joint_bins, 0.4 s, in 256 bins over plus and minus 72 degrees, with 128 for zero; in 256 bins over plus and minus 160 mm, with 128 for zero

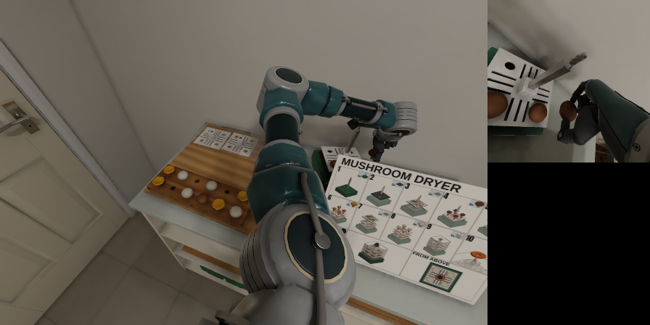R joints 106 69 88 92 -61 -55 -86, -169 -718 151, -23 3 -97, -7 -100 -2, 22, tips 17 21 107, 17 72 108, 6 44 66, -10 42 59, -21 41 53. Torso joints 739. Base. Head -68 45. Camera 80 -83 613, 27 -65 -71, -93 -37 0

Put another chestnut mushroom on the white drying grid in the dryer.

129 141 130 109 132 116 107 19 128 128 128 128 128 128 128 128 128 128 128 128 128 128 128 128 128 128 128 128 128
